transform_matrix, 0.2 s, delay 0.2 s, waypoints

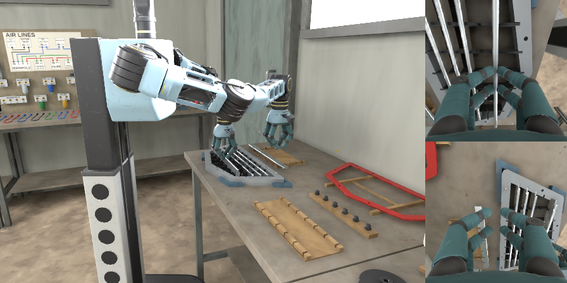R 490 105 129, 0 0 -100, -94 -34 0, 13, tips 19 -15 131, 19 14 131, -19 14 131, -19 -14 131. L 289 188 58, -3 3 -100, -94 -33 2, 1, tips 18 8 130, 19 -10 130, -19 -10 131, -19 8 130. Base. Camera 289 -970 467, -4 96 -29, 100 3 -2
right matrix: 0.342 -0.940 0.002 0.490 -0.940 -0.342 0.003 0.105 -0.002 -0.003 -1.000 0.129; gripper: 0.013; thumb: 0.019 -0.015 0.131; index: 0.019 0.014 0.131; middle: -0.019 0.014 0.131; ring: -0.019 -0.014 0.131
left matrix: 0.333 -0.943 -0.033 0.289 -0.942 -0.334 0.031 0.188 -0.040 0.021 -0.999 0.058; gripper: 0.001; thumb: 0.018 0.008 0.130; index: 0.019 -0.010 0.130; middle: -0.019 -0.010 0.131; ring: -0.019 0.008 0.130
base: 0.000 0.000 0.000

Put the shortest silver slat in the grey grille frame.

right matrix: 0.342 -0.940 0.002 0.491 -0.940 -0.342 0.003 0.106 -0.002 -0.002 -1.000 0.129; gripper: 0.012; thumb: 0.019 -0.014 0.131
left matrix: 0.333 -0.943 -0.027 0.288 -0.943 -0.333 0.005 0.187 -0.013 0.024 -1.000 0.052; gripper: 0.000; thumb: 0.018 -0.011 0.120; index: 0.019 0.020 0.111; middle: -0.019 0.022 0.110; ring: -0.019 -0.022 0.111
